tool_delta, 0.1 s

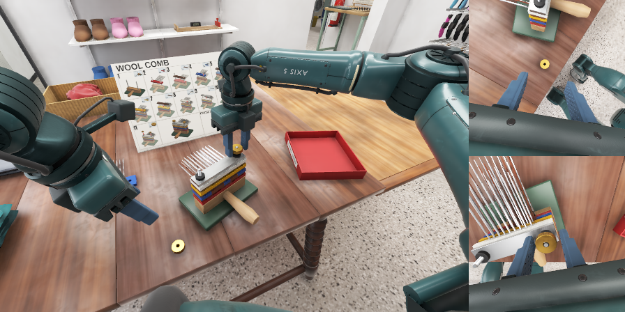R 6 334 417, 0 100 0, 80 0 60, 38. L -155 285 210, 25 94 23, 68 0 -73, 57. Base. Camera 489, 0 65 76, 100 0 0

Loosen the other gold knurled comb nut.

R500500499500500559500 B500500500
